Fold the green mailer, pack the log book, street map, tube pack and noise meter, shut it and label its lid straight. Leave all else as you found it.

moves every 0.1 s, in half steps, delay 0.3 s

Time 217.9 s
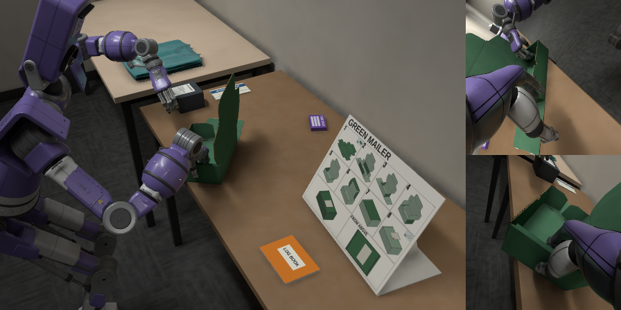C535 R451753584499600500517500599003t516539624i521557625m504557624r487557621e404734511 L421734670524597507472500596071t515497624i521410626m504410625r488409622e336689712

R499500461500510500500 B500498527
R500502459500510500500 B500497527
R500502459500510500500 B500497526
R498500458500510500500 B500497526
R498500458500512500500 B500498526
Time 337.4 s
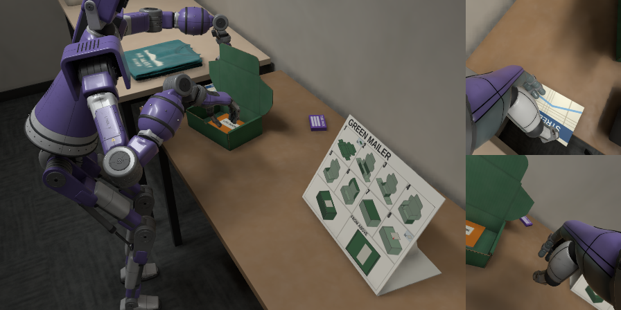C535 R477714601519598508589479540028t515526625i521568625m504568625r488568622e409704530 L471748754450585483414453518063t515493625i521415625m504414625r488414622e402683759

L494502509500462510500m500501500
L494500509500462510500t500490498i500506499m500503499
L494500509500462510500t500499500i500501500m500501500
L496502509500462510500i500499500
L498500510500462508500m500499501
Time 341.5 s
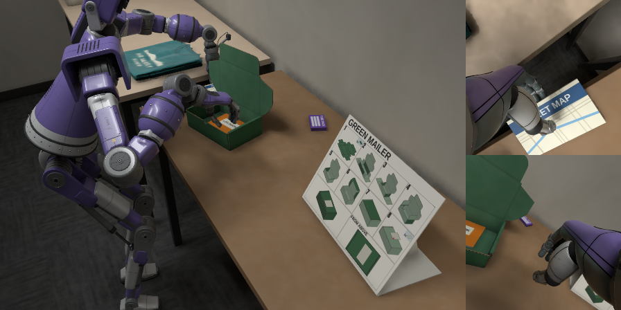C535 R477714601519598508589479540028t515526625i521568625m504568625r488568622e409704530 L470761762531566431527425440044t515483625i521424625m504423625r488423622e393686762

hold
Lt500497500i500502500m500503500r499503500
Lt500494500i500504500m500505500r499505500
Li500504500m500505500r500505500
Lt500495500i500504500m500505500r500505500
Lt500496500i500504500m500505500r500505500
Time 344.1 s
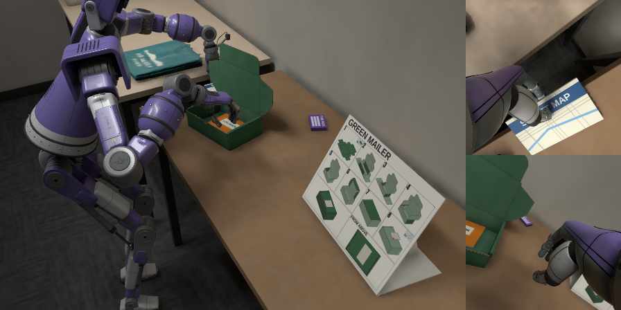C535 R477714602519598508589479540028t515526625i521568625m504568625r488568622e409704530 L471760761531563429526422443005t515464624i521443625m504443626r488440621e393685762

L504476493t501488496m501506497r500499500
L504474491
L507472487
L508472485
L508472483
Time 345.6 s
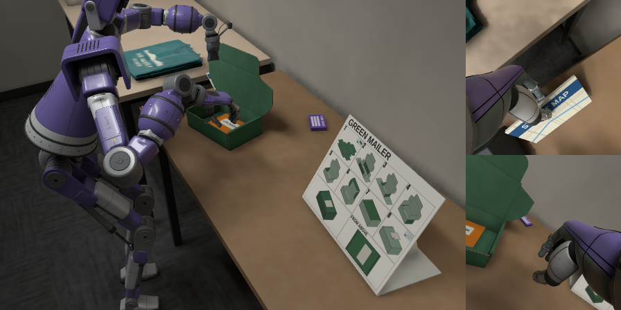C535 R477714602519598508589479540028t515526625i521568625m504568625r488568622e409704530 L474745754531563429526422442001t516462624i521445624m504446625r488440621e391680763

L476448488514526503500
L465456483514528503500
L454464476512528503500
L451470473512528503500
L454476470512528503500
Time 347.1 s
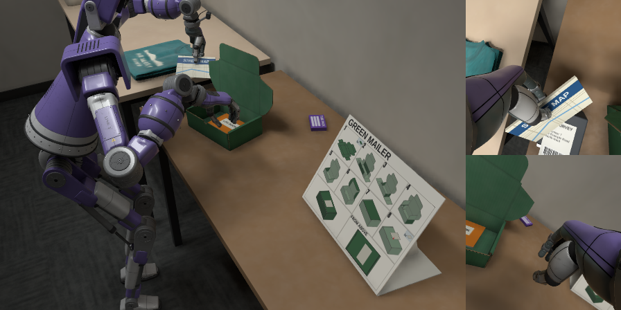C535 R477714601519598508589479540028t515526625i521568625m504568625r488568622e409704530 L446721735481580443474440424001t516462624i522445625m504446625r488440621e377669767

L472500456500530498500
L478500447501532496500
L482500438501532496500e518500500
L490500432501530496500
L499498428501530494500
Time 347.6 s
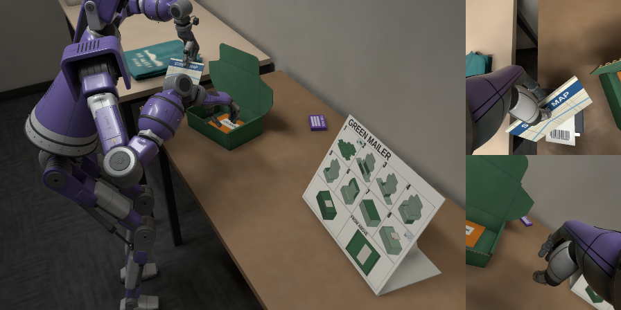C535 R477714602519598508589479540028t515526625i521568625m504568625r488568622e409704530 L437720724467582452453442433001t515462624i522445625m504446625r488440621e374668767

L508500428501530496500
L515500432501528496500
L524500436501524494500
L531498442501516494500
L537498441504508493500
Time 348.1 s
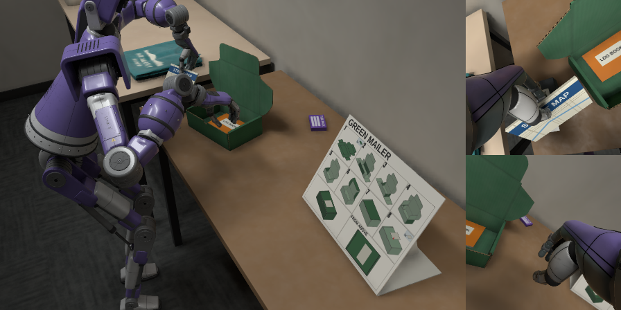C535 R477714601519598508589479540028t515526625i521568625m504568625r488568622e409704530 L436720706459584464434445448001t515461624i522445625m504446625r488440621e384670766

L542498436506502493500
L548500431506500493500
L551502426506500493500
L553502427506500491500e587508439
L553504429506500491500e580500435
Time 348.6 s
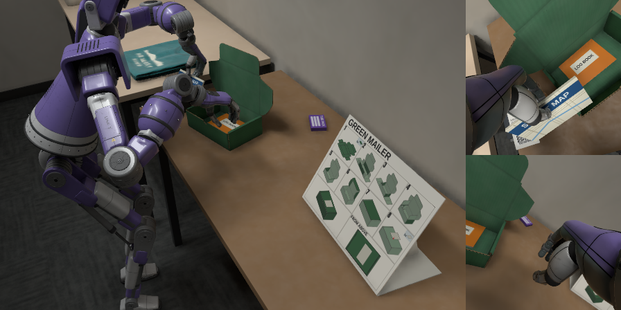C535 R477714602519598508589479540028t515526625i521568625m504568625r488568622e409704530 L445720690461587471426451453001t515461624i522445625m504446625r488440621e405676759

L554506433e569486439
L553512437501498494500e558484442
L554526439501498496500
L551540445
L539552458
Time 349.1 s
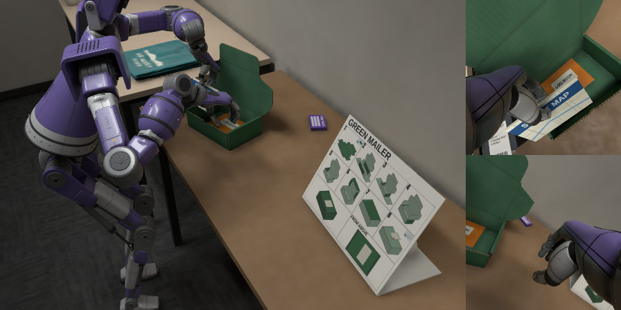C535 R477714601519598508589479540028t515526625i521568625m504568625r488568622e409704530 L459721672465591475424458451001t515461624i522445625m504446625r488440621e427677743

L525562473498500500500
L513574491495500503500
L508578502
L505552505498500501500e491518502
hold
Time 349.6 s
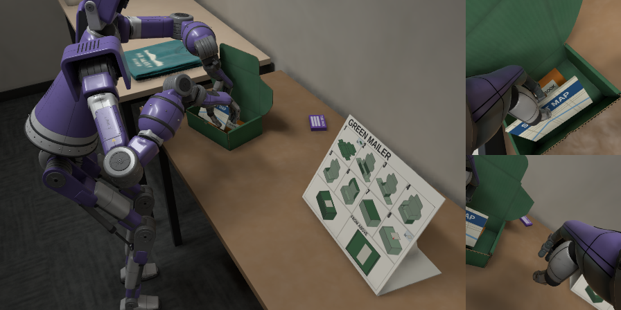C535 R477714601519598508589479540028t515526625i521568625m504568625r488568622e409704530 L470734661466591475424458451001t515461624i522445625m504446625r488440621e436681730

hold
hold
L498508500
L498518500t499486495i499509496
L500518500500500502500
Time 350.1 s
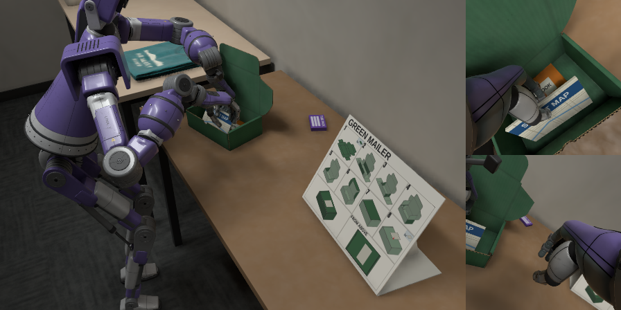C535 R477714601519598508589479540028t515526625i521568625m504568625r488568622e409704530 L470743661465590474425456451001t515461624i522445625m504446625r488440621e435686730

L502514500497500503500
hold
hold
hold
L500504502502498499500t500493498i499504499m500503499
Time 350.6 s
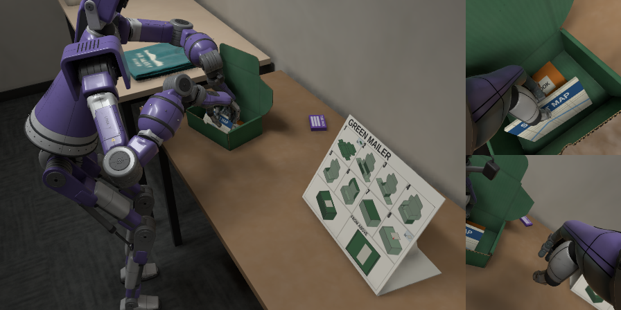C535 R477714601519598508589479540028t515526625i521568625m504568625r488568622e409704530 L470746661463589473425455452001t515462624i521445624m504446625r488440621e434688730

L503508503505496495500t499500500i500501500m500501500
L503510503506496493500t500501500i500499500m500499500r500499500
L505510503506494493500t500501500i500499500m500498500r500498500
L505510503506494493500t500502500i500498500m500498500r500497500
L507508506508494494500t500502500i500498500m500497500r500496500
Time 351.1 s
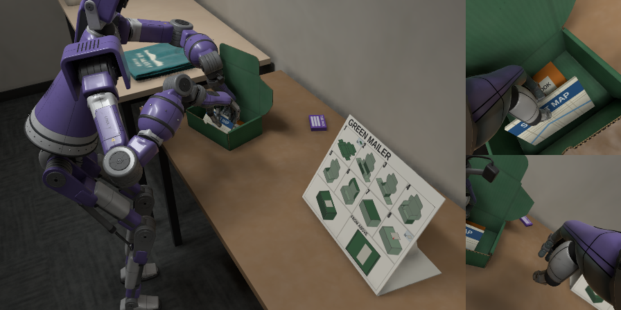C535 R477714602519598508589479540028t515526625i521568625m504568625r488568622e409704530 L471747662466590474425457450003t515463624i521444625m504445626r488440621e434688729

L505508505508494494500t500509500i500490500m500489500r500491501
L506508508508494494500t500514500i500485500m500486499r500488501
L507508506506494493500t500517500i500481501m500483500r500487501
L505506505506494493500t500518500i500482500m500484500r500486501
L503506505505496495500t500518500i500482500m500482500r500483501
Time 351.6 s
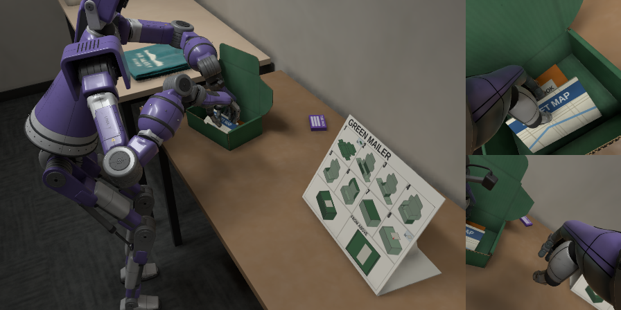C535 R477714601519598508589479540028t515526625i521568625m504568625r488568622e409704530 L473750663472593478426465443017t515469624i521437625m504437626r488432621e435689728

L503506503503496497500t500518500i500482500m500482500r500482500
Lt500514500i500487500m500486500r500483499
Li500494500r500491499
L500500500r500498499
Lr500502500
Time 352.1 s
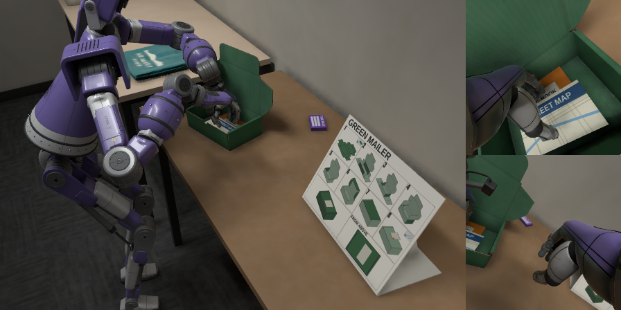C535 R477714601519598508589479540028t515526625i521568625m504568625r488568622e409704530 L474752664477595481427470439074t515497625i521407626m504409626r488407623e435690727

R499500494500502500500t500498500i500502500m500502500r500502500 L500494500
R501502463504512501500t500493500i500507500m500507500r500508500 L499462498502500499500
R499504430506522501500t500487500i500513500m500513500r500512500 L495430497503500497500e514464501
R495502412506530501500t500484500i500516500m500516500r500516500 L491418494505502495500
R493500412506530499500t500482500i500517500m500517500r500516500 L486422499506504493500
R495500412506532499500t500482500i500517500m500517500r500518500 L471426509506506491500e502448515
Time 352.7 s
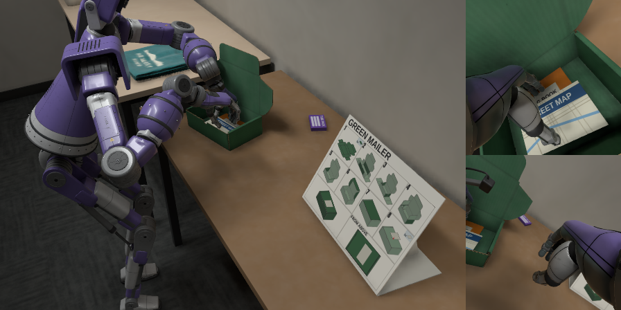C535 R478714599519598508591479537032t515523625i521571626m504571625r488571622e406703529 L474749664478596481427471438083t515503625i521404626m504404626r488403622e435689727

R495504412504532501500t500485499i500513500m500514500r500514499 L453434523508510492500e497424530
R491504411504532501500i500508500r500509499 L445448538508514494500e483424543
R489506411506530501500 L445466548506516493500e468452554
R491504411506530501500 L444480558505520495500e451474564
R495504410506532501500 L446490559505522497500e444488567
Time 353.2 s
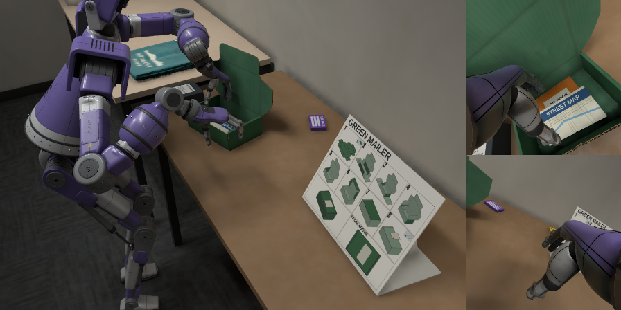C535 R476715576522597509597478510085t515497625i521597626m504597626r487597622e388707529 L468729666484598487422480441083t515503625i521404626m504404626r488403622e437675731

R497502413504532501500 L466494537502516499500
R497504421504528501500 L486500513
R499500446502518500500
hold
hold
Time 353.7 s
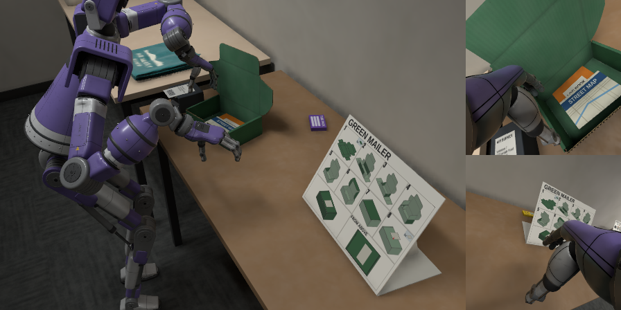C535 R474716553523597508596479481092t515493624i521600626m504600625r487600621e378712533 L455724679488599493413486453083t515503625i521404626m504404626r488403622e426668745

R500500502500500500500
hold
B500497505
B499493515
B499487527
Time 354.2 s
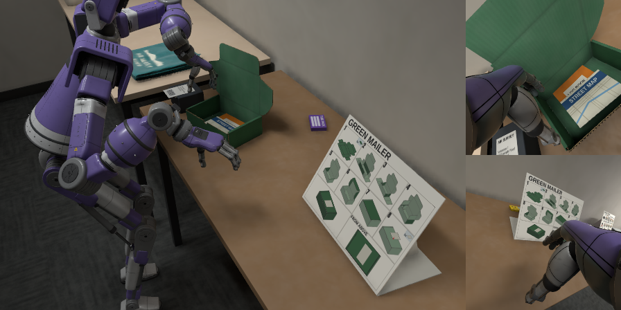C535 R474716546524597508594479474092t515493624i521600626m504600625r487600621e377713534 L455723679487599493413486454083t515503625i521404626m504404626r488403622e426668745

B499482537
B499478546
B499474555
B499470564
B499467569
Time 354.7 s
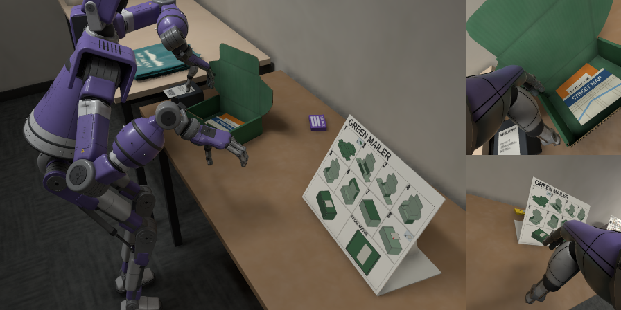C535 R481716549523597509596479480092t515493624i521600626m504600625r487600621e385713530 L452723681488599492416486448083t515503625i521404626m504404626r488403622e419668745

B499464575
B500463578
B500462581
B500462581
B499463579
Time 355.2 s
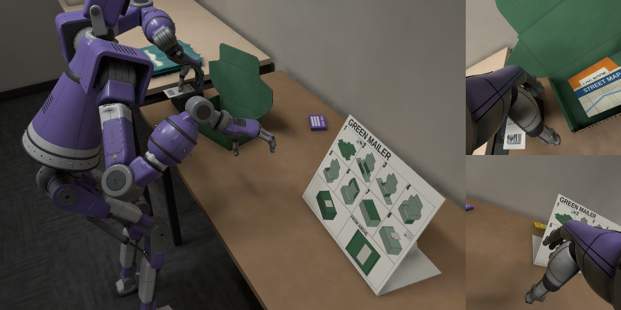C535 R501716563520597514598479503092t515493624i521600626m504600625r487600621e412713523 L443723685490599490430486430083t515503625i521404626m504404626r488403622e396668739

B499463577
B499466571
B499469566
B499472561
B499476551
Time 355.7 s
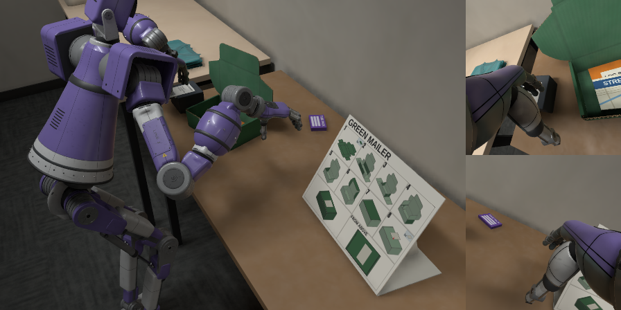C535 R522716587515597520593479531092t515493624i521600626m504600625r487600621e448713523 L430723687493599487454486412083t515503625i521404626m504404626r488403622e369668725

B499480542
B499484533
B500490522
B500495511
hold
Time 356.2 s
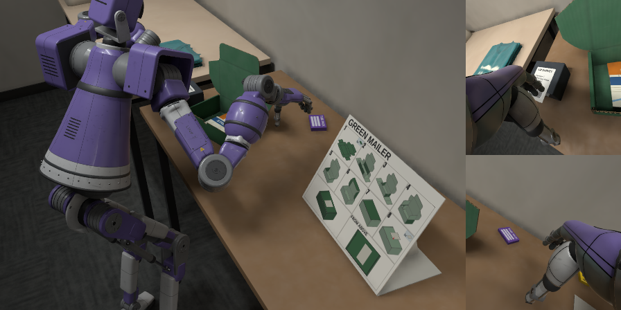C535 R531716608511597522584479550092t515493624i521600626m504600625r487600621e473713529 L421723686496599486473486405083t515503625i521404626m504404626r488403622e354668711

hold
hold
hold
R527508525501508502500t500502500m500499500r500498500
R554518550502514507500t500503501
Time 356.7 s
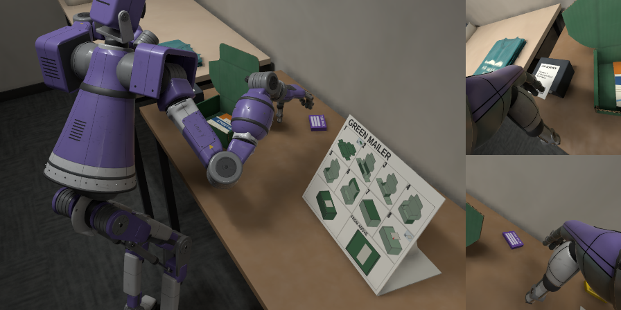C535 R533716612510597523582479553092t515493624i521600626m504600625r487600621e477713531 L420723686497599486477486404083t515503625i521404626m504404626r488403622e351668708

R565524561502516507500t501511502i499496501m500497500r500498500
R563526561502518507500t500501500i500498500m501500500
R559526562502518507500t500507501i500497501m500498500
R556528563502518507500t500513501i500494501m500496500
R550528566502518507500t500497499i500501499m499500500
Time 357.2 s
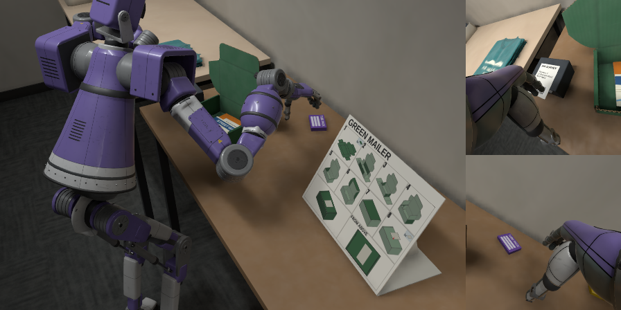C535 R541719620508597523587482547087t515497625i521599626m504599625r488599621e486710537 L420723686496599486477486404083t515503625i521404626m504404626r488403622e351668708

R544530571502518507500t500500499i500500499m500499500
R540532580502516507500t500489498i500504498m500502500
R534536587503516505500t500494499
R527540589503516505500m500501500
R520544585501516506500
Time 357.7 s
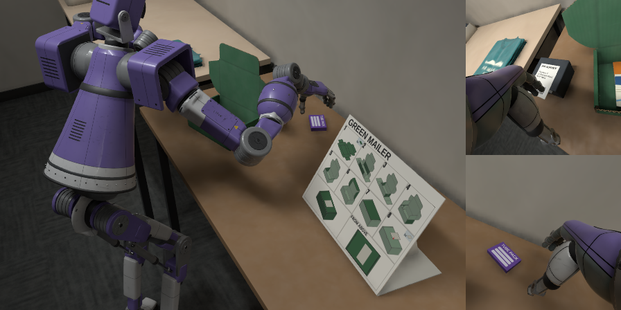C535 R555727637504597523594488532079t515502625i521596626m504597625r488598621e499708553 L420723686496599486477486404083t515503625i521404626m504404626r488403622e351668708

R514548567501514506500
R508556549501512504500
R507572531501512504500
R506578518501510502500
R502554507
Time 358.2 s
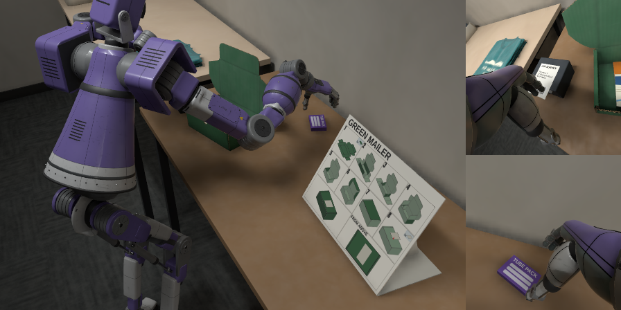C535 R562737658501597523598494519086t515497624i521598625m504598625r488598621e501712578 L420723686496599486477486404083t515503625i521404626m504404626r488403622e351668708

R500522502500502500500
R500502500
hold
R500502500
R500514500
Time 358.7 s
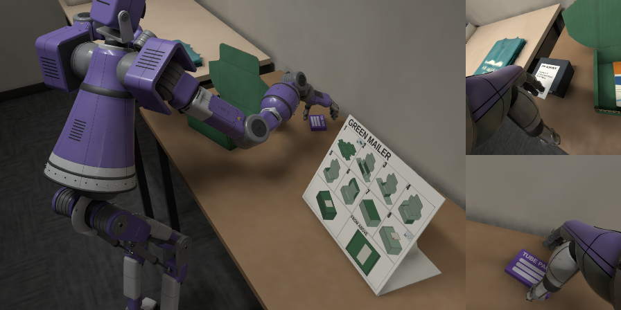C535 R563751662500597524599497512086t515497624i521598625m504598625r488598621e497716584 L420723686496599486477486404083t515503625i521404626m504404626r488403622e351668708

R498528500
R498536501
R498530501
R500518500
hold
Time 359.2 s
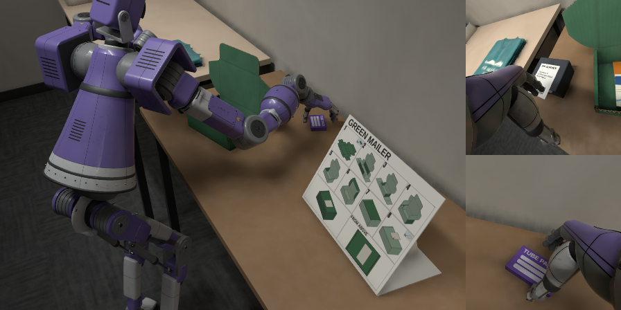C535 R563755662500597524599497512086t515497624i521598625m504598625r488598621e496717585 L420723686497599486477486404083t515503625i521404626m504404626r488403622e351668708

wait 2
Rt500506500i500493500m500495500r500493500
Rt500512500i500488500m500489500r500488500
Rt500512500i500487500m500488500r500487500
Rt500511500i500487500m500488500r500487500
Rt500511500i500488500m500488500r500488500
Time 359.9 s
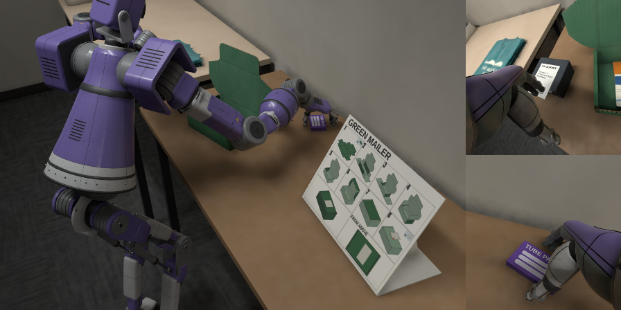C535 R563758662500597524599497512086t515497624i521597625m504597625r488598621e495718585 L420723686497599486477486404083t515503625i521404626m504404626r488403622e351668708

Rt500505500i500499500m500490500r500495500
Rt501505500i500498500m500502500r500498500
Rt501512499i500494499m500502499
Rt501517498i500490499m500500499
Rm500498499r500498500
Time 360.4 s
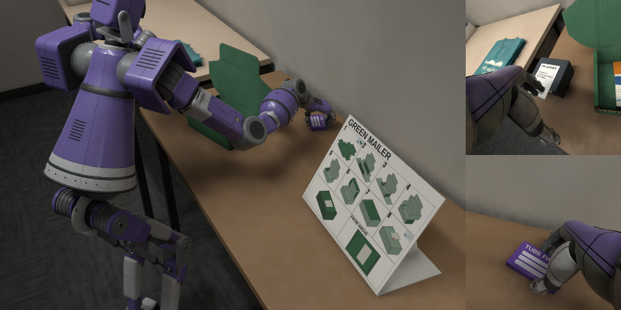C535 R563758662500597524599497512055t515510625i521581625m504579626r488577621e495718585 L420723686497599486477486404083t515503625i521404626m504404626r488403622e351668708

Rt501518498i499487499m500495499r500497500
Ri499486499m500494499
hold
Rm500496500r500497500
hold
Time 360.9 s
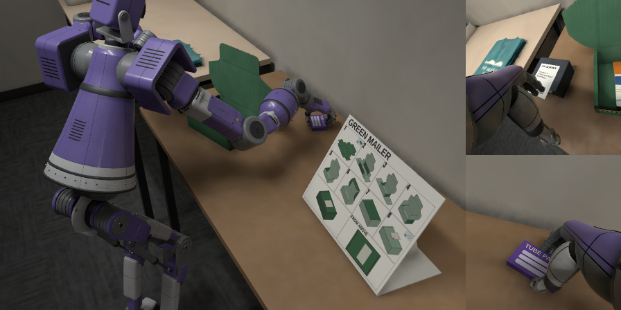C535 R563758662500597524599497512053t515513624i521582625m504580625r487578621e495718585 L420723686497599486477486404083t515503625i521404626m504404626r488403622e351668708

R500498500
R500494500
R500486500
R499480496
R498472491
R499464487
R499468487
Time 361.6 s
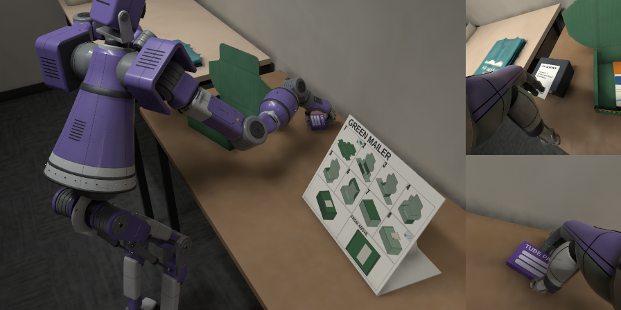C535 R562757662500597524599497512053t515512624i521581626m503579625r487577622e496718585 L420723686496599486477486404083t515503625i521404626m504404626r488403622e351668708

R499482494
R498496500
hold
hold
R500480465496492501500
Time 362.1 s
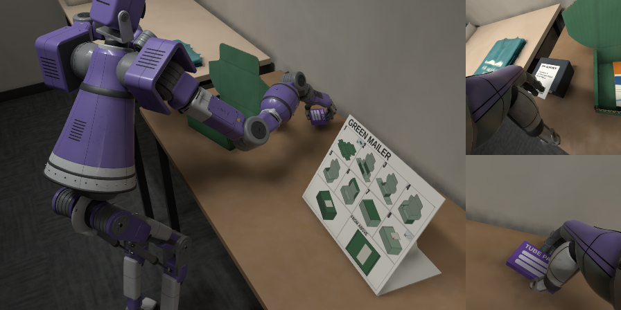C535 R562750660500597524599497512053t515512624i521581626m503579625r487577622e497717582 L420723686497599486477486404083t515503625i521404626m504404626r488403622e351668708

R501460430493486502500
R494450416493482502500e520470412
R482456423493482502500
R467462434491482504500
R454468443489482503500
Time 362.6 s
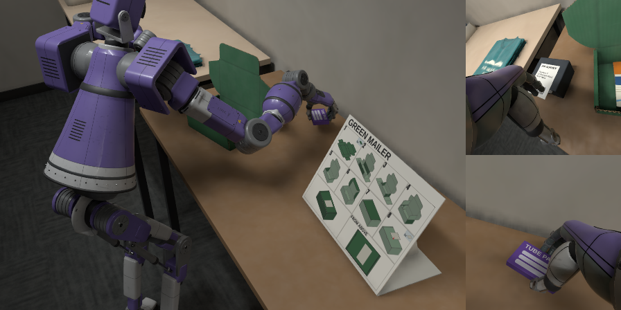C535 R562746653499598521599497517053t515512624i521581626m503579625r487577622e499715575 L420723686497599486477486404083t515503625i521404626m504404626r488403622e351668708

R444472445486482505500
R434474442486480505500
R430478442484480506500
R428478441484480506500
R432482448484480506500
